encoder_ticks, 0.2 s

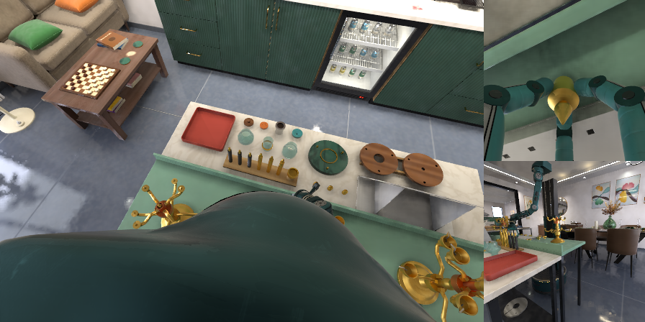R joints 38 7 65 43 -64 91, 384 -149 795, 0 0 -100, -82 -57 0, 27, tips 0 -22 152, 18 10 152, -20 11 151. Torso joints 844. Base. Camera 92 18 1719, 44 13 -89, 28 -96 0
2475,2123,2783,2534,1315,3081,27,0,-22,152,18,10,152,-20,11,151,844,0,0,2048

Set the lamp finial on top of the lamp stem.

2476,2108,2832,2524,1288,3106,12,0,-12,148,4,2,145,-7,4,145,844,0,0,2048
